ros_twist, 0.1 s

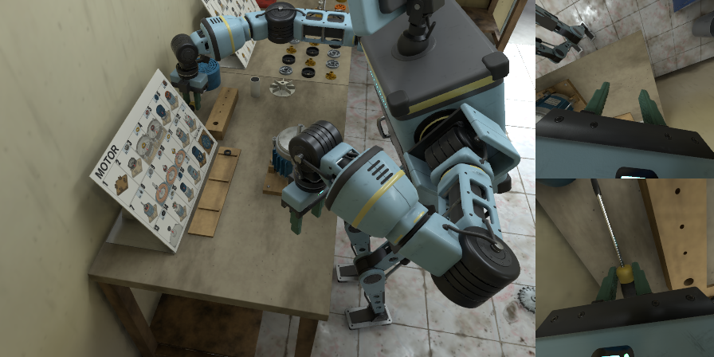R 673 -294 49, 0 0 -100, -90 43 0, 26. L 393 347 230, 0 0 -100, 77 64 0, 52. Base. Camera 521 858 927, -6 -67 -74, -100 8 1

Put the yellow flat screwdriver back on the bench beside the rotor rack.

right_twist: {linear: {x: 0.000, y: -0.001, z: -0.061}, angular: {x: 0.00, y: 0.00, z: 0.00}}
right_gripper: {position: 0.000}
left_twist: {linear: {x: 0.000, y: 0.000, z: 0.000}, angular: {x: 0.00, y: 0.00, z: 0.00}}
left_gripper: {position: 0.052}
cmd_vel: {linear: {x: 0.000, y: 0.000}, angular: {z: 0.00}}
